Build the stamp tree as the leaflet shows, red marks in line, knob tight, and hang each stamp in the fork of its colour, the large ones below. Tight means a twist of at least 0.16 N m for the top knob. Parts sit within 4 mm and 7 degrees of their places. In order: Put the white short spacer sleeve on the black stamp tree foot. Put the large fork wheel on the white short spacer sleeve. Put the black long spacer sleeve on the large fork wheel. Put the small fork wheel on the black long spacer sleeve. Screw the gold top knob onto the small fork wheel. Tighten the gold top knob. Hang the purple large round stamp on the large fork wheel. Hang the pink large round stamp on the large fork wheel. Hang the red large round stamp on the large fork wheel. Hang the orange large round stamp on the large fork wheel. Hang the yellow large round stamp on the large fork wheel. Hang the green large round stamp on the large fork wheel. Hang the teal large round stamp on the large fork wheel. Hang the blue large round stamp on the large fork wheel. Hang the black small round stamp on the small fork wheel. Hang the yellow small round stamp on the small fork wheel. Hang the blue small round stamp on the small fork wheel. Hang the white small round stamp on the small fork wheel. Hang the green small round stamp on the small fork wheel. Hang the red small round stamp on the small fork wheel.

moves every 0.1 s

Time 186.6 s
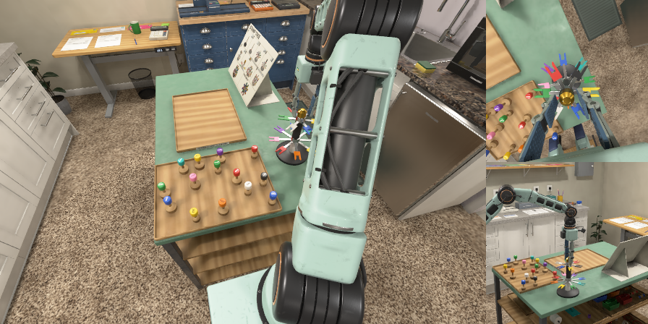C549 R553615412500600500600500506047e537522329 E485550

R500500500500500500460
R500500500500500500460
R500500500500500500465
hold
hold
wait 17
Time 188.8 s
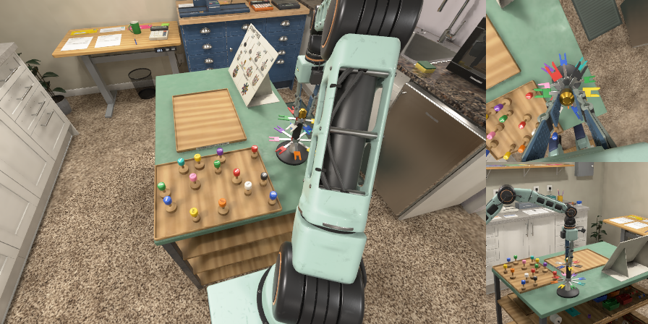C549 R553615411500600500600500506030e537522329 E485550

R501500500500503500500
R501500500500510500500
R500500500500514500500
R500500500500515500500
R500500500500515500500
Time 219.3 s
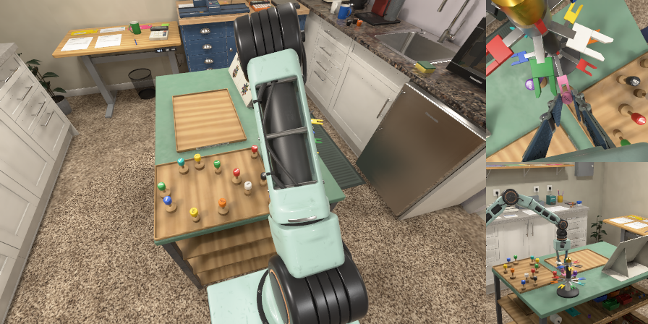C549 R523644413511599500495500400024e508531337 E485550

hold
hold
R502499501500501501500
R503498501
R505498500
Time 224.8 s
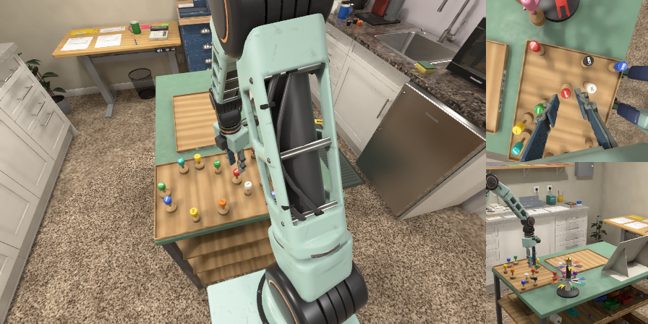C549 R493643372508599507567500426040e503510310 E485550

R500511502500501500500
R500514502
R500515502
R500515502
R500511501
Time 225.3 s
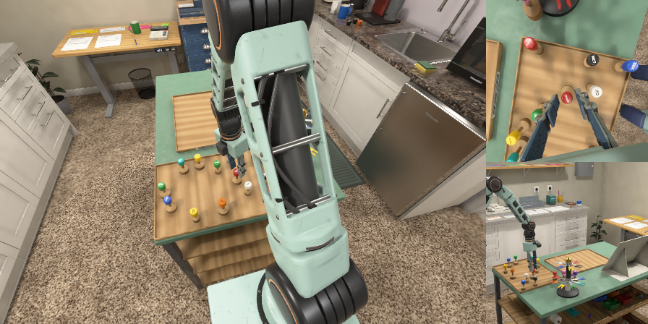C549 R493651373508599507567500425040e501513315 E485550

R500507501
R500503500
hold
hold
R500500500500500500481
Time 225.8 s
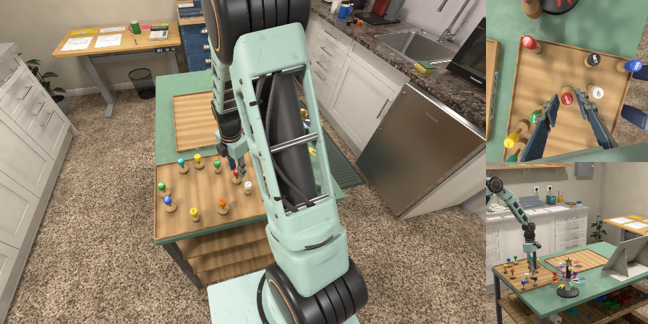C549 R493652373508599507567500425040e501514316 E485550

hold
hold
hold
hold
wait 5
R499489500
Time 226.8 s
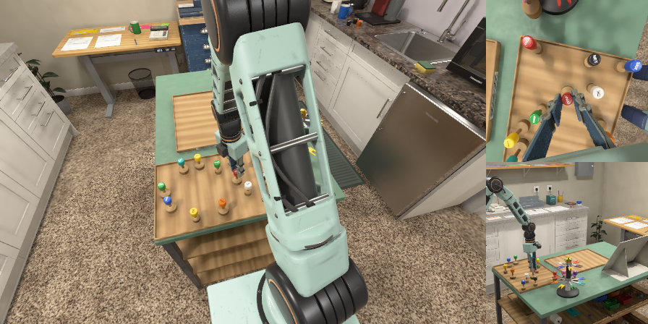C549 R493652373508599507567500425024e501514316 E485550

R499477500
R500465500
R503459500
R511461504
R520468508
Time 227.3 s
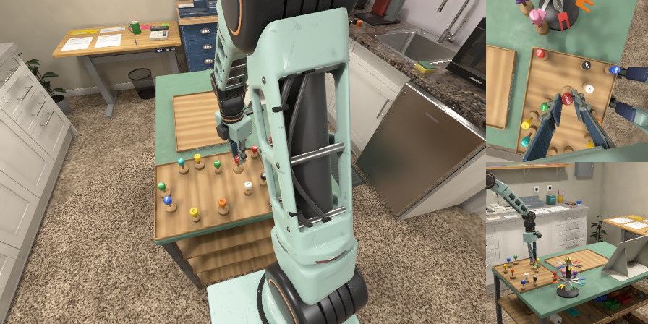C549 R496633374508599508567501425024e506507306 E485550

R531483512
R539495516
R543499518
R543499518
R540506517501500499500
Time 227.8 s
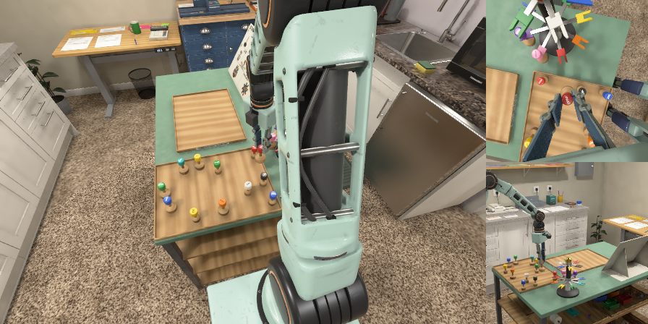C549 R517630383508599507567500425024e513507308 E485550

R535517516
R526528515
R519532514
R515522514
R513509513
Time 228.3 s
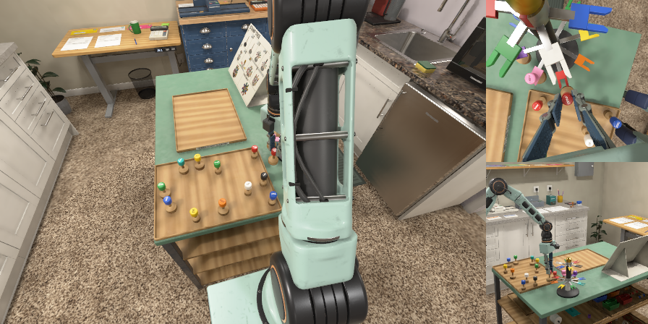C549 R530643391508599507567500425024e517514320 E485550

R508501508
hold
hold
hold
hold
R501502501
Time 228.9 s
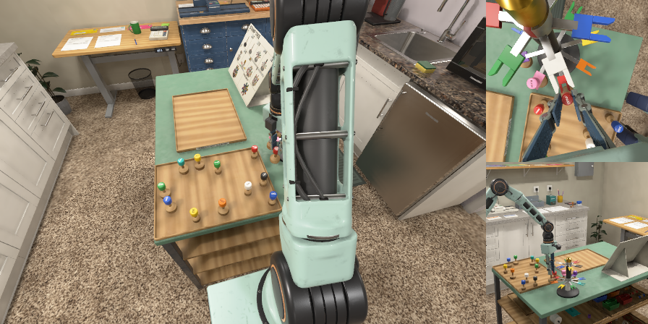C549 R531643392508599507567500425024e518515322 E485550

R501503503
R502502504
R504501504
R505501503
R504501503
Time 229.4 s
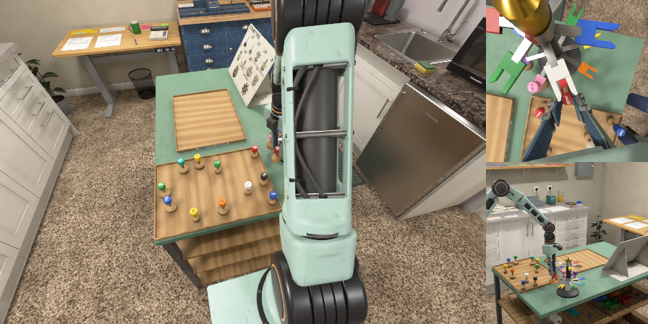C549 R532644394508599507567500425024e518516324 E485550

R503501503
R504500503
R504500503
R503501503
R502503503
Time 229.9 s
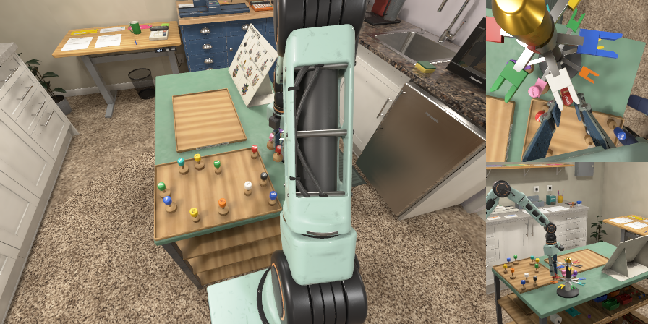C549 R534644395508599507567500425024e519517325 E485550

R502503503
hold
R500501500
hold
hold
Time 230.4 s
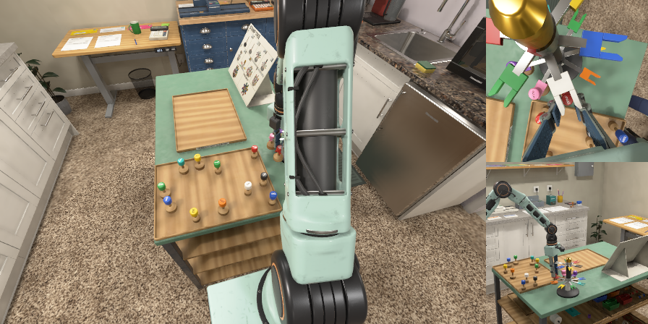C549 R535645396508599507567500425024e519518326 E485550

R500500500500500500515
hold
hold
hold
hold
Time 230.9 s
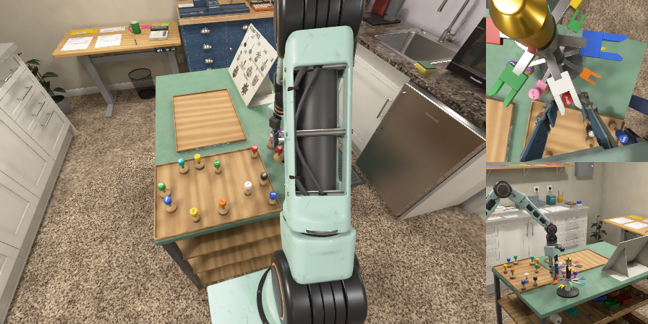C549 R535645396508599507567500425040e519518326 E485550

hold
R495493494
R488486487
R480481479500498500500
R474481475500496500500
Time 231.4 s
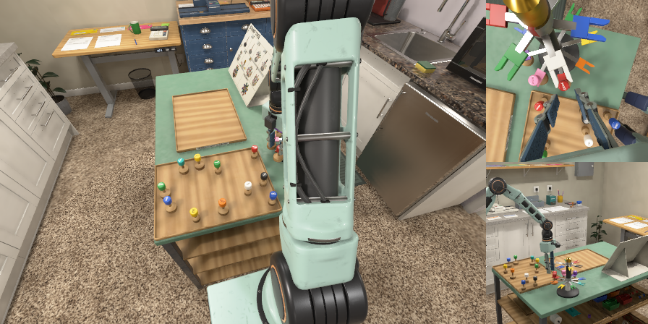C549 R528639389508599508568500427040e517513320 E485550

R471485472500493500500
R471492470499489500500
R470498470499486500500
R468500470499485500500
R468500470499485500500
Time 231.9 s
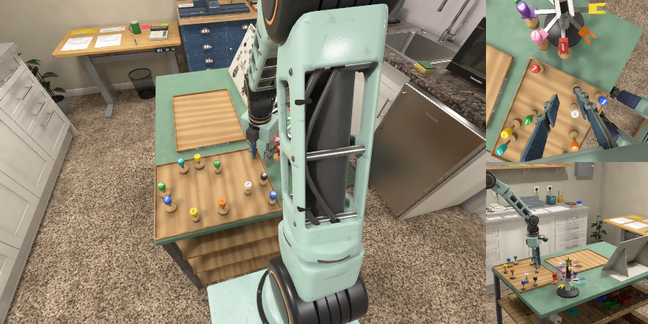C549 R512636373506599510583500445040e514505306 E485550

R471499469499485501500
R472499470499485501500
R472499470499485500500
R470498470500485500500
R470498470500485500500
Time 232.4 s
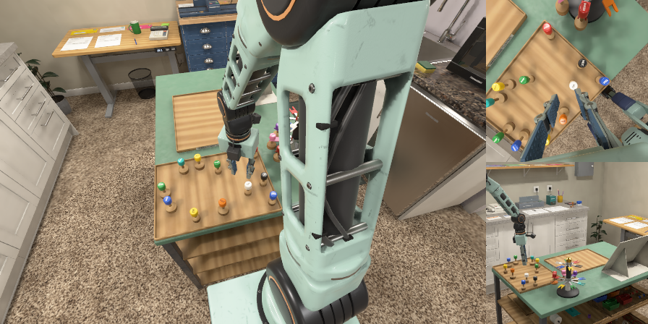C549 R497635358504599511595500468040e513501294 E485550

R471498469499486501500
R471500469499486501500
R474508470499487500500
R479515474499488500500
R488520485
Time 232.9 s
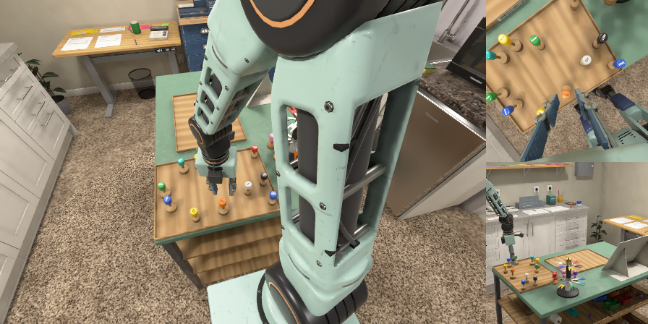C549 R483639342501599511600500494040e511500289 E485550

R496519496
R499512500
R500504501
hold
hold
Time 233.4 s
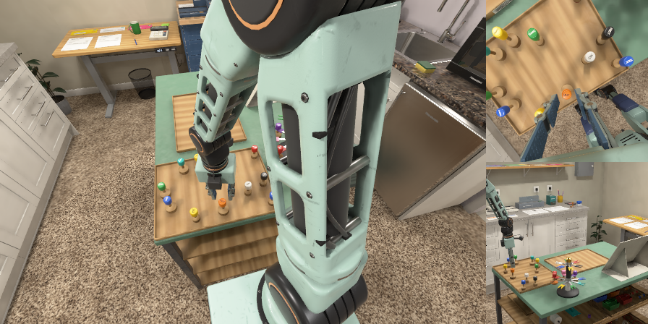C549 R482643341500599510600500494040e508501293 E485550

R499503500500499500500
R499506500
R498509499
R499511499
R499513499
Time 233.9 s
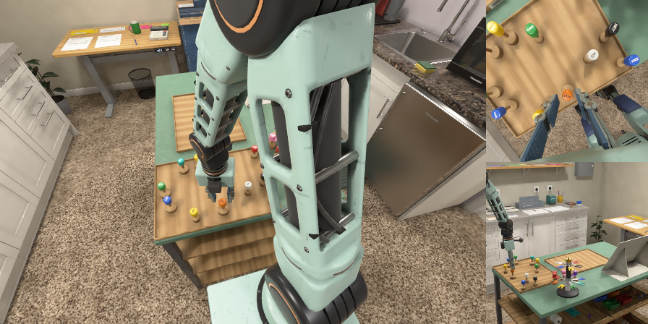C549 R481648341501599510600500495040e506503296 E485550

R500513501
R500511500
R500507500
R500503499
R500501500
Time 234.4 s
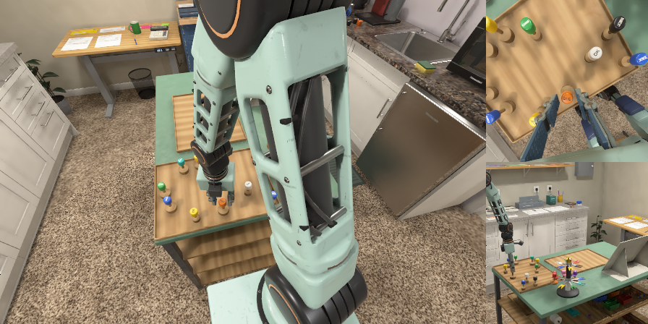C549 R481652341500599510600500495040e503505300 E485550

hold
hold
R500500500500500500481
hold
hold
hold
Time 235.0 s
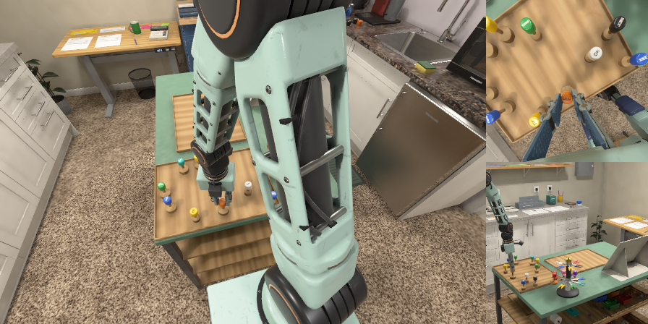C549 R481652341500599511600500495024e503505300 E485550

hold
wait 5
R500489499
R500478499
R500466500
R502460502
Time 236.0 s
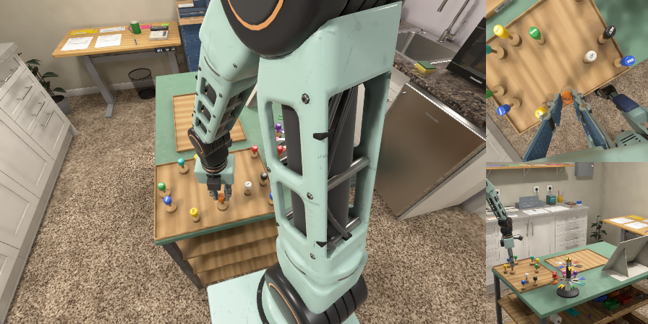C549 R481641341500599511600500495024e508501292 E485550

R510461506500500500500
R520468510
R532481514
R540493517
R543500518
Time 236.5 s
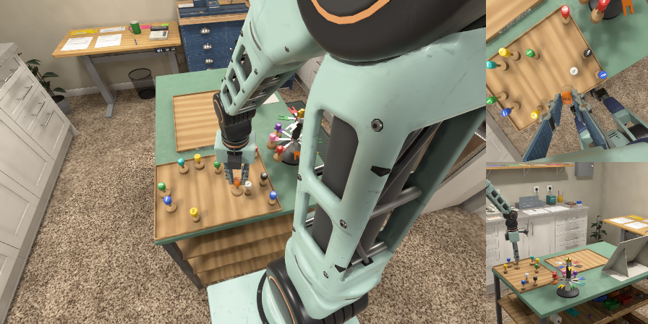C549 R497629348499599511600501495024e518498282 E485550

R543501518
R542500517
R542499517
R542498517
R542498517
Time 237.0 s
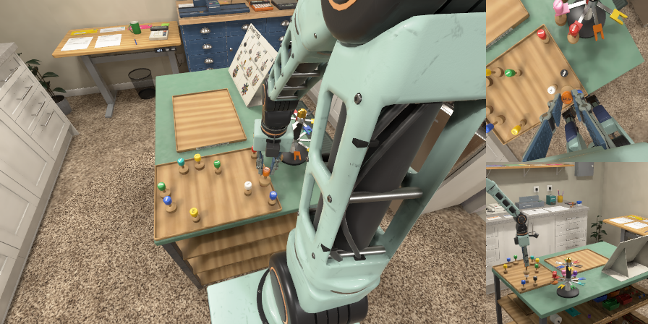C549 R517629356499599511600501495024e521498286 E485550

R543498518
R543498520
R542500519
R538503518
R534511519501501499500
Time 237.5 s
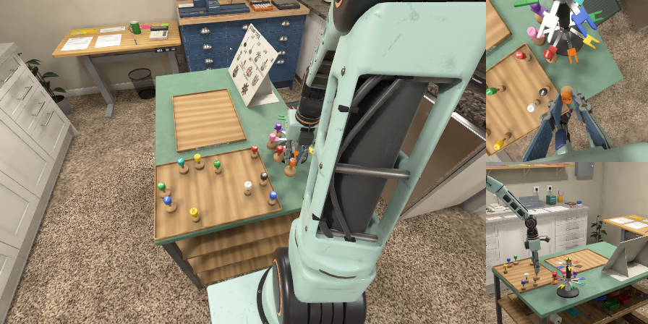C549 R542630367500599510600501495024e525501296 E485550

R530521520
R523530522
R517531523
R509521523
R502508520
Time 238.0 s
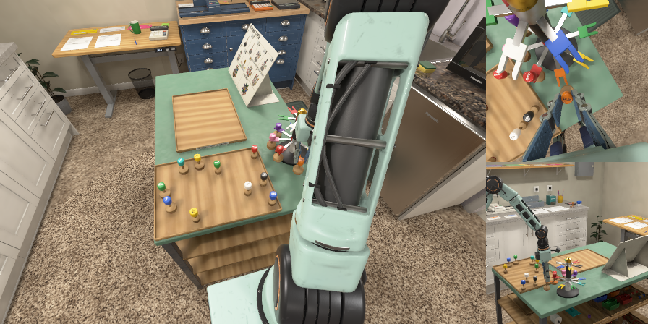C549 R551643379500599510600500494024e530509314 E485550

R499501512
hold
hold
hold
R499500502
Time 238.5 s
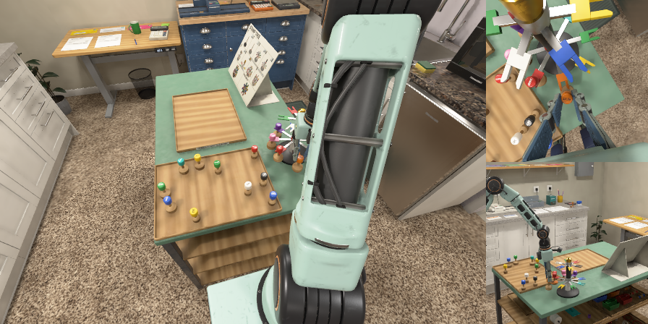C549 R551643381501599511600500494024e530510316 E485550

R498501504
R498501506
R498501506
R499501506
R499501506
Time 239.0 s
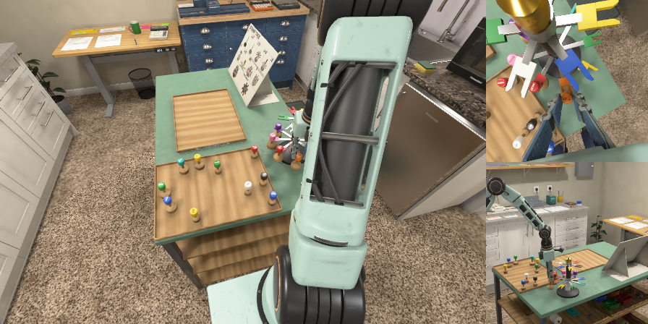C549 R550643384501599511600500494024e530512318 E485550

R499500505
R499500505
R500500505
R500500505
R500500505
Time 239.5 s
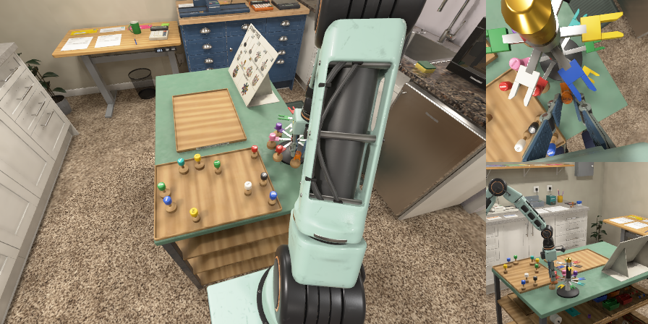C549 R550643387501599511600500494024e530513319 E485550

R500501504
R500502503
R500503503
R500502502
R500501501
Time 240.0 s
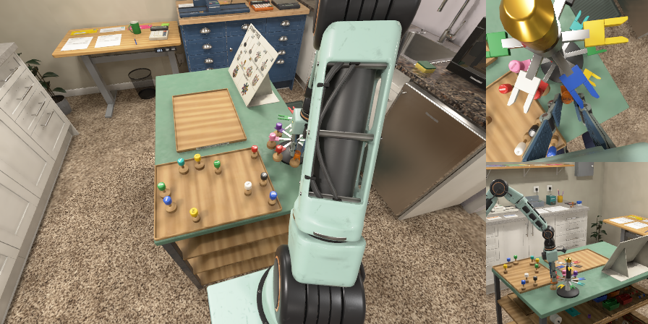C549 R550644389501599511600500494024e530514321 E485550

hold
hold
R500500500500500500515
hold
hold
hold
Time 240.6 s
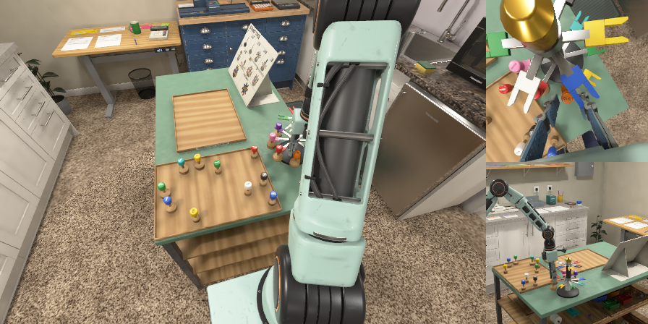C549 R550644389501599511600500494040e530514321 E485550

hold
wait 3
R500497495
R499493490
R498487484
R496483479
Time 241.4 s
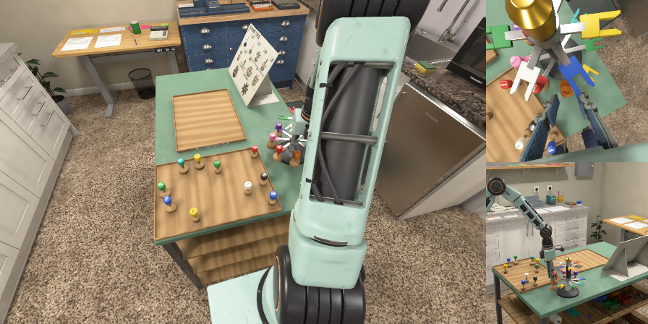C549 R550641384501599511600500494040e529511317 E485550

R487482478500497500500
R476484479499494500500
R466488486499493500500
R461493492499492500500
R458496494499491500500
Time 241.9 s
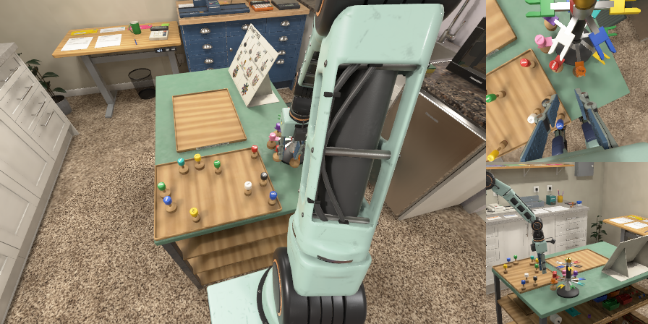C549 R536634376500599511600500505040e524504305 E485550

R458497494499491500500
R458497493499492501500
R458496494500492501500
R459497494500491500500
R459499495499491500500
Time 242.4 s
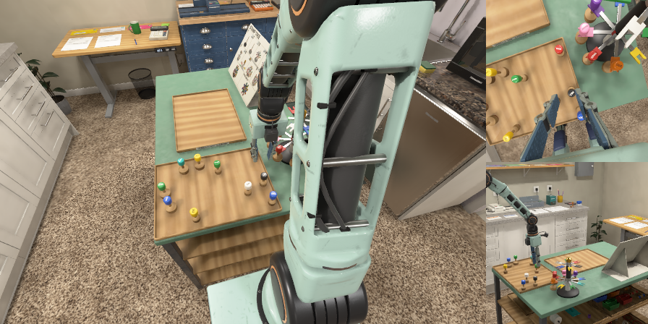C549 R513632372498599511598500521040e518503301 E485550

R459500500499491501500
R458500507500490501500
R460501513500490500500
R461502517500490500500
R462503517500491501500
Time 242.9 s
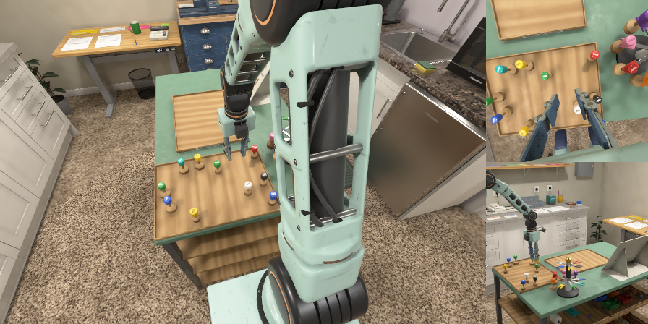C549 R491632376497600509592500538040e512506306 E485550

R461502516500491501500
R460500516500490501500
R460500517501490501500
R460502516501490501500
R461503515501491500500
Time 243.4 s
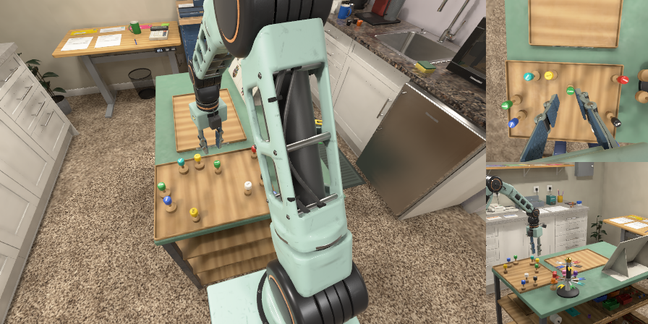C549 R469633385494599508584501554040e504513315 E485550

R465504514500492500500
R470505512500492501500
R480510508501494501500
R488514504
R494515502
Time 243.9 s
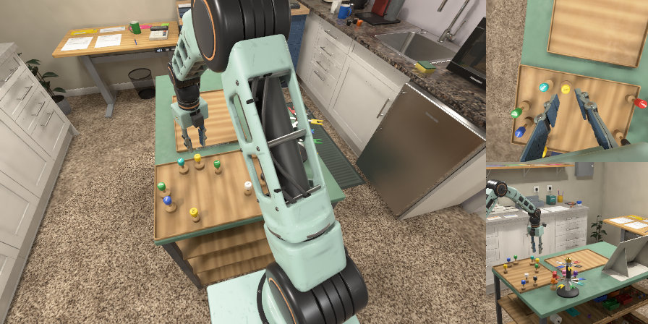C549 R455638391493599508577500564040e497520322 E485550

R499513501
R501509500500499500500
R501507500
R500505501
R500503501
